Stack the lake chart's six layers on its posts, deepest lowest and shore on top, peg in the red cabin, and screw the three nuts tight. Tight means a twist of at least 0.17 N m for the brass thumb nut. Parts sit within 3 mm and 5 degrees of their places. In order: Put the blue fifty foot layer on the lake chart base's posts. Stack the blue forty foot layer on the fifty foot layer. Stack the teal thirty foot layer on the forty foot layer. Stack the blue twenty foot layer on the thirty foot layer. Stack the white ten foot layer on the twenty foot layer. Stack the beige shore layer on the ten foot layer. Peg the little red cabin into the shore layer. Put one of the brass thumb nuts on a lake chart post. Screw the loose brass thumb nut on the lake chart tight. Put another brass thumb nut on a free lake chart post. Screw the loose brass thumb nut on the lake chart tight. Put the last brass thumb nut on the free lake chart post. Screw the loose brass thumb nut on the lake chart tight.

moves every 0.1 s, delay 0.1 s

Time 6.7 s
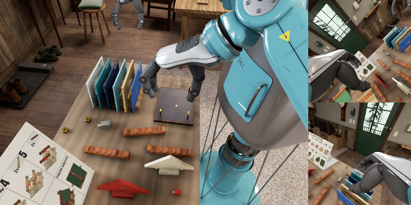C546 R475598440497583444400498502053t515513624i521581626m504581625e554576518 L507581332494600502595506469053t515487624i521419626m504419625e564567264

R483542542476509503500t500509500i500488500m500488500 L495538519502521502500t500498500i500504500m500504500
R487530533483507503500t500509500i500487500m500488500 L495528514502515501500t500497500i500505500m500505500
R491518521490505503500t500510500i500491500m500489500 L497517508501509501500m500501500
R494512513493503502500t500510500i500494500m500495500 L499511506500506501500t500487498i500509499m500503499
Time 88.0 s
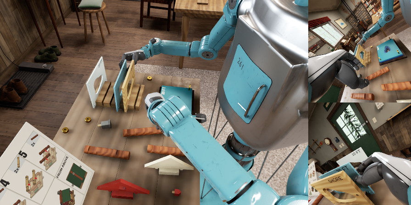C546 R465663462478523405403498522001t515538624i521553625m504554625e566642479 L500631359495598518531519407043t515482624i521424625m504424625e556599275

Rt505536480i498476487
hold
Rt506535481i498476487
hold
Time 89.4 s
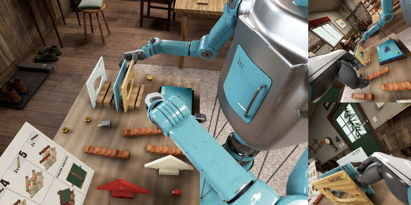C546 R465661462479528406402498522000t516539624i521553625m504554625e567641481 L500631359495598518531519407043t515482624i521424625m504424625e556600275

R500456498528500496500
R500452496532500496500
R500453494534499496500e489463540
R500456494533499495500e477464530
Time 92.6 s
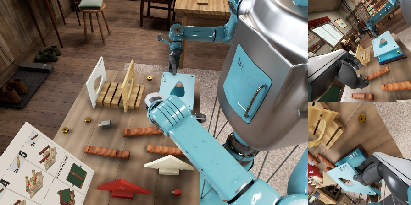C546 R523660449501502400500600502000t517539624i521553625m504553624e597632494 L500631359495598518531519407043t515482624i521424625m504424625e556598274

hold
hold
hold
R499506500499499502500
R499512500499499503500
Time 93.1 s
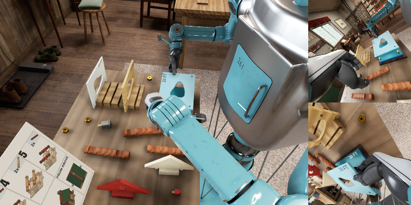C546 R523661449502502400498600502000t517539624i521553625m504553624e597632493 L500631359495598518531519407043t515482624i521424625m504424625e556598274

R499514500499499503500
R499512500499499503500
R499507500
R500502499
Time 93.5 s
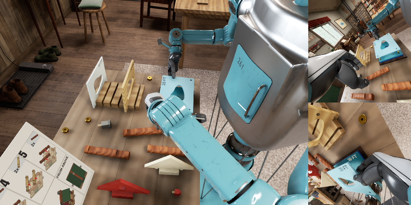C546 R523666449503501400495600501000t517539624i521553625m504553624e596634492 L500631359495598518531519407043t515482624i521424625m504424625e556598274

hold
hold
hold
hold
hold
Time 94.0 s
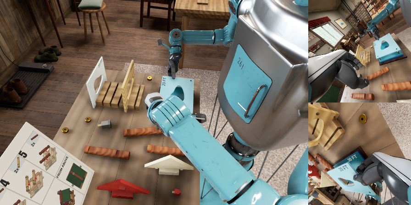C546 R523666449503501400495600501000t517539624i521553625m504553624e596634492 L500631359495598518531519407043t515482624i521424625m504424625e556598274

R500503501
R500507501499500501500
R499509501
R500508500
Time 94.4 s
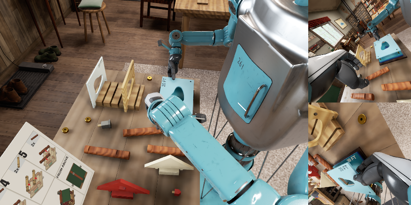C546 R523669449503500400494600500000t517539624i521553625m504553624e596634491 L500631359495598518531519407043t515482624i521424625m504424625e556598274

R500505500
hold
hold
hold
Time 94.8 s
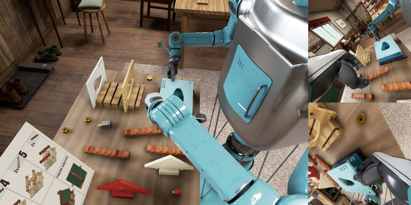C546 R523670449503500400494600500000t517539624i521553625m504553624e596635491 L500631359495598518531519407043t515482624i521424625m504424625e556598274

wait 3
R501503500
R501507500501500500500
R500507499506501500500
R500504499511501500500e504499500
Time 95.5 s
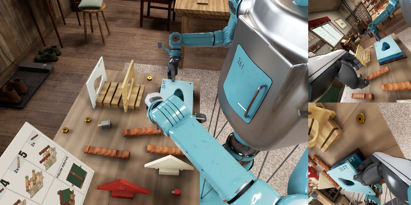C546 R523672449503502400494600502000t517539624i521553625m504553624e596634491 L500631359495598518531519407043t515482624i521424625m504424625e556598274

R501501500514501500500
R500499500515501501500
R500499499515501501500
R500500499515501500500
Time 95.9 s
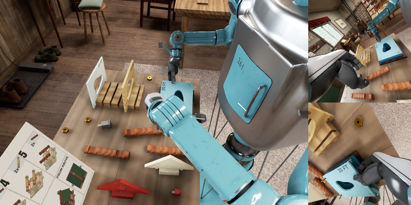C546 R523673449501523403493597523000t517539624i521554625m504553624e598633492 L500631359495598518531519407043t515482624i521424625m504424625e556598274

R500500498516501500500
R501499498516501501500
R501499498514501501500
R500499498512501500500
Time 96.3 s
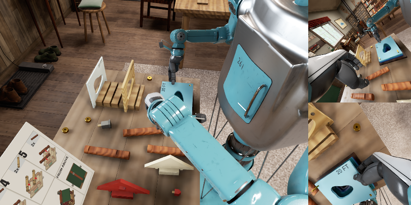C546 R523674449499547412493588547000t517540623i521555626m504554625e598631494 L500631359495598518531519407043t515482624i521424625m504424625e556598274

R500500499508500500500
hold
hold
hold
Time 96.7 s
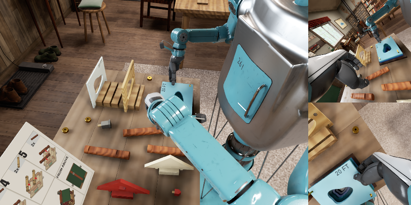C546 R523674449499553415493585553000t517541623i521556626m504555625e597631495 L500631359495598518531519407043t515482624i521424625m504424625e556598274

R500500501t502518492i499486494m500493496
R500500502t500501500i500499500m500499500
R501500508t500499500i500501500m500501500
R502500514t500498500i499501500m500501500
R503496519t500499499i500501499m500502499
R501491522t500498499i500502499m500503499
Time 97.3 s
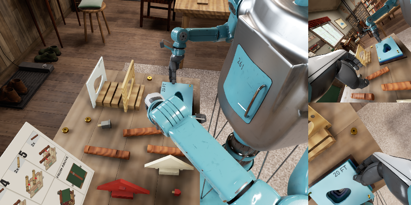C546 R524674453499553415493585553004t517539623i521558626m504556626e598629497 L500631359495598518531519407043t515482624i521424625m504424625e556598274

R494484525500499504500t499497501i500504500m500504500
R484477526500498510500t499496501i500503500
R469472522500496516500t498497501
R456470517500495522500
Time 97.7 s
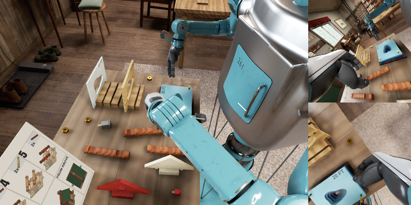C546 R519666463495553415484583553010t517535624i521561626m504560625e597626500 L500631359495598518531519407043t515482624i521424625m504424625e556598274

R450469515499494525500i500499500
R449470515499494526500
R447473513499495526500
R445477511500495527500
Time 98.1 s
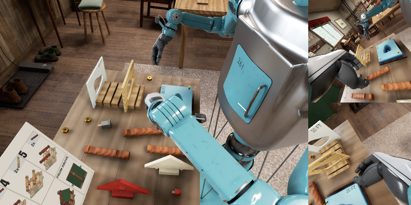C546 R497652470485548414450571549011t515534624i521560626m504560626e588628501 L500631359495598518531519407043t515482624i521424625m504424625e556598274

R442484508499494529500
R440490507499494529500
R440494505499494529500
R439496504500495530500
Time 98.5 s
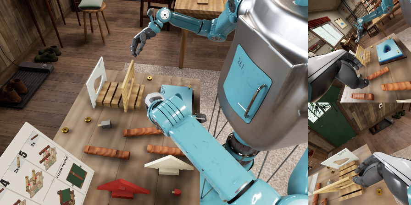C546 R472645474475539411421544542011t515534624i521560626m504561626e572632496 L500631359495598518531519407043t515482624i521424625m504424625e556598274

R439497503500495530500
R441498503499495528500
R451498502499496523500
R464499501500497517500
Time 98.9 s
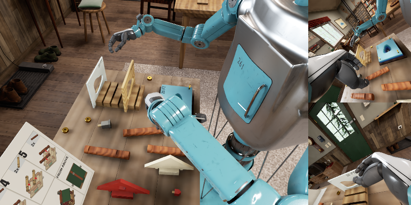C546 R446643476469526409406508534011t515534624i521560626m504561626e549633485 L500631359495598518531519407043t515482624i521424625m504424625e556598274

R480500499501498510500
hold
hold
hold
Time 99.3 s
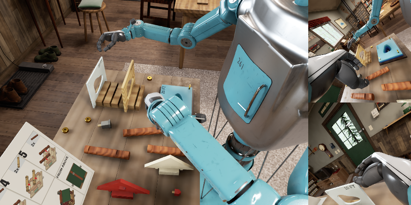C546 R439643476468523408405496532011t515534624i521560626m504561626e542630483 L500631359495598518531519407043t515482624i521424625m504424625e556598274

R500500500
Re502499504
Re504497509
Re505495512
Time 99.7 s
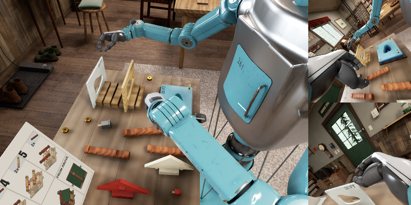C546 R439643476468523408405496532011t515534624i521560626m504561626e543629484 L500631359495598518531519407043t515482624i521424625m504424625e556598274

hold
hold
hold
R500502500 L500502500e500505501
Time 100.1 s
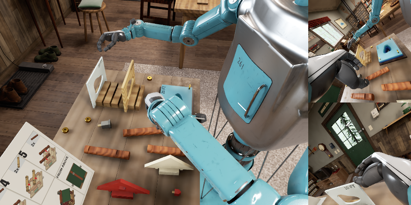C546 R439643476468523408405496532011t515534624i521560626m504561626e543629486 L500631359495598518531519407043t515482624i521424625m504424625e556598274

R500508500e499510497 L500508500e500519503
R499517500e498520494 L499517500e499532505
R499524499e497526493 L499524500e499538505
R499527500500500499500e497527492 L499527500500500499500e499538505
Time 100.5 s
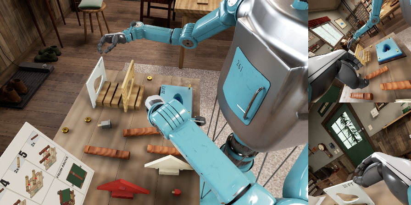C546 R439648476468523408405496532011t515534624i521560626m504561626e542636484 L500637358495598518531519407043t515482624i521424625m504424625e556610276

R500524500e497526494 L500524500e499534503
R500521500e498525496 L500522500e498531502
R500520500e499526496 L500520500e498530501
R500517500e500526497 L500517500e497529501
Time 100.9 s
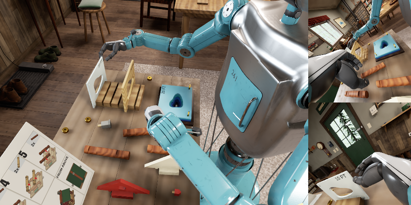C546 R439660476468523408405497532011t515534624i521560626m504561626e541647482 L500648358496598518531519407043t515482624i521424625m504424625e555625277

R501510500500500501500e500523498 L501510500499500501500e496524501
Re500512498 Le498513502
R500499500
R500499500
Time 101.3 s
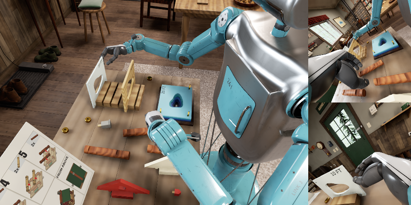C546 R439662476468523408405496532011t515534624i521560626m504561626e541653481 L500650358494598517531518407043t515482624i521424625m504424625e554631278

hold
hold
R500502499499500500500
R500503499
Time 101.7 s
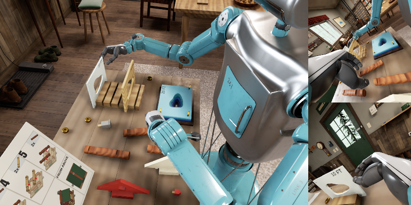C546 R439662476468522408405496532011t515534624i521560626m504561626e541653481 L500651358495598517531518407043t515482624i521424625m504424625e554631278

hold
hold
hold
R499500491
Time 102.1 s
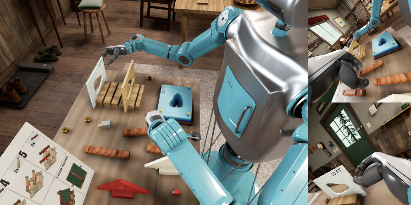C546 R439663476468522408405496532011t515534624i521560626m504561626e541653481 L500651358495598517531518407043t515482624i521424625m504424625e554631278

R498500482500499500500
R497500480 L500500500
R497499483
R499500490
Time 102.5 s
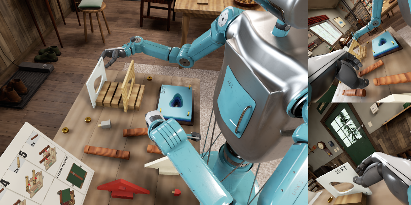C546 R438663468469522408405496531011t515534624i521560626m504561626e542655478 L500651358495598517531518407043t515482624i521424625m504424625e554631278

hold
hold
hold
R500500500500498500500t500504501i500494500m500494500
R499500500500497499500
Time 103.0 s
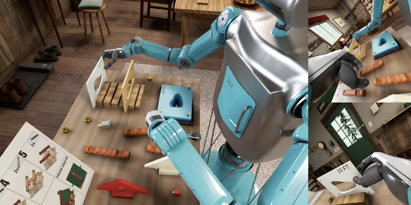C546 R438663467470522407405496530010t515534624i522559626m504560626e542655478 L500651358495598517531518407043t515482624i521424625m504424625e554631278

R498500500500496499500t500504500i500494499
R499500500500496499500t500506500i500494500m500494500
R499500500500496499500t501509497i499494498m500497498
R499500500500496499500t502524490i498485493m501493496
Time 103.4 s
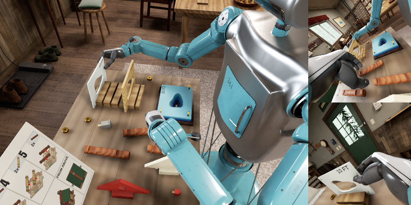C546 R438663467476522406403498524003t515537625i522554627m504555627e538653479 L500651359495598517531518407043t515482624i521424625m504424625e554631278

R499501500500497499500t505536480i497477486m501488492
Rt505539478i498476485m501488493
Rt505538479i498474486m501486493
hold
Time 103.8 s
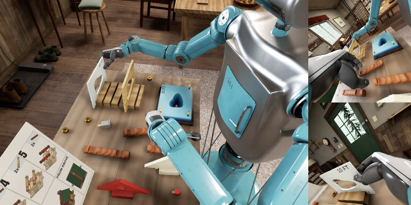C546 R437663467478522405402499522000t515540624i521554625m505555625e537651479 L500651358495598517531518407043t515482624i521424625m504424625e554631278

Rt507537480
hold
hold
hold
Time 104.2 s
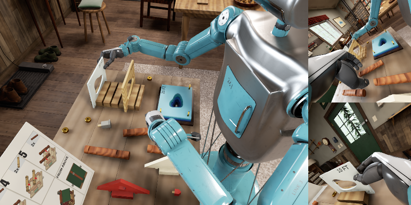C546 R437663467478522405402499522000t516539624i521553626m507554625e537651479 L500651358495598517531518407043t515482624i521424625m504424625e554631278

Rt505537479
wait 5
R500486500508500499500
R500470499518500497500
R501459498525500496500
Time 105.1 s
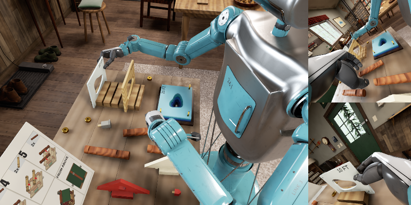C546 R437657467479535409402498522000t516539624i521553626m507554625e539650483 L500651359495598517531518407043t515482624i521424625m504424625e554631278

R500456497529500496500
R499457496531499496500
R499460495531499495500
R500462495531500495500
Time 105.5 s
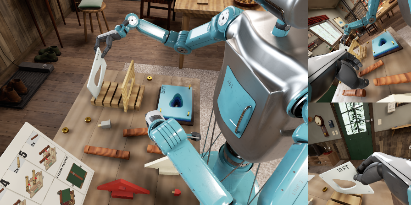C546 R437643467483569429402495520000t516540624i521553626m508554625e535638494 L500651359495598517531518407043t515482624i521424625m504424625e554631278

R500462496528500496500
R500463499518500498500
R500468500
R500481500
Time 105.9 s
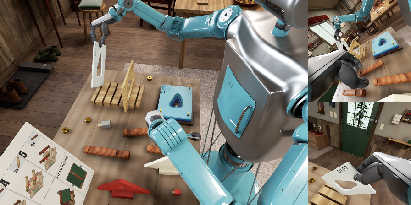C546 R437628467486589456402494519000t516540624i521554626m508554625e527625497 L500651358495598517531518407043t515482624i521424625m504424625e554631278

R500493500
hold
hold
R500497500 L500497500
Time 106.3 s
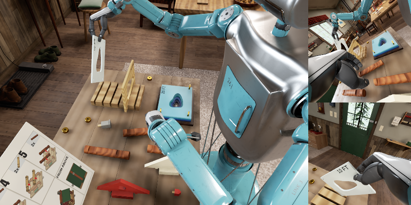C546 R437624467486589456402494518000t516540624i521554626m508554625e527625496 L500651359495598517531518407043t515482624i521424625m504424625e554631278

R500490500e500493497 L501491500e502494503
R501481500e501484496 L501482500e504487505
R502474500500500501500e501477497 L501475500e504481506
R501473500e500475496 L500473500e502479505
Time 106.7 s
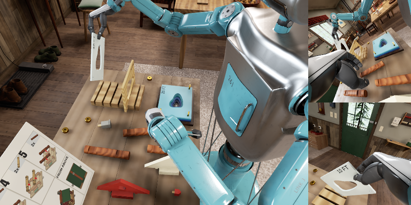C546 R438618467486589456402494518000t516540624i521554626m508554625e527618495 L501645358494598517531518407043t515482624i521424625m504424625e555626279

R499476500e500476496 L499476500e503479505
R499479499e501477496 L500479500e504480504
R500480500e501478496 L500480500e504481505
R500483500e502480496 L500483500e504482505
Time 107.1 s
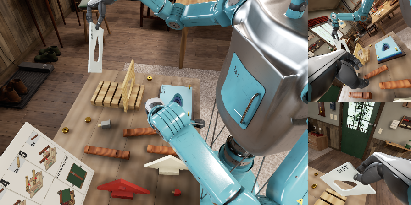C546 R438608466486589456402493518000t516540624i521554626m508554625e527608494 L501634358495598517531518407043t515482624i521424625m504424625e556617282

R499491500e502485497 L499490500e505487504
R499498500500500499500e501494498 Le503496503
hold
hold
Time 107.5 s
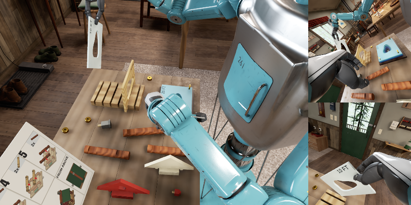C546 R437605467487589456402494518000t516540624i521554626m508554625e527605492 L500631358495598517531518407043t515482624i521424625m504424625e558614283

hold
hold
hold
Re504493509 L500500500
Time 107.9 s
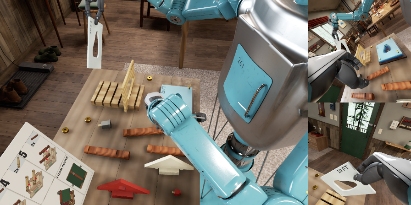C546 R437605467487589456402494518000t516540624i521554626m508554625e527604493 L500631358495598517531518407043t515482624i521424625m504424625e557614283

Re507487515
Re507486515
hold
hold
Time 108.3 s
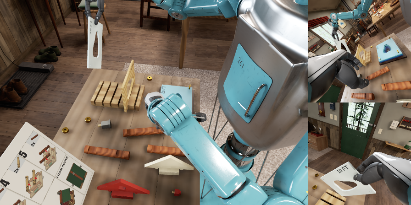C546 R437605467487589456402494518000t516540624i521554626m508554625e529600498 L500631359495598517531518407043t515482624i521424625m504424625e557614283

hold
hold
R500482500
R502466499499501499500
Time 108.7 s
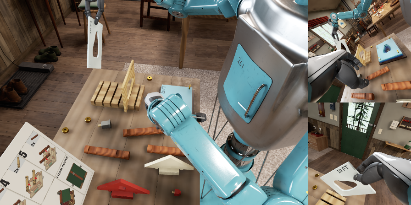C546 R437604467487589456402494518000t516540624i521554626m508554625e529599497 L500631358495598517531518407043t515482624i521424625m504424625e557614283

R514465498494505492500
R527476496488509483500
R537495495482513475500
R545514494479515470500
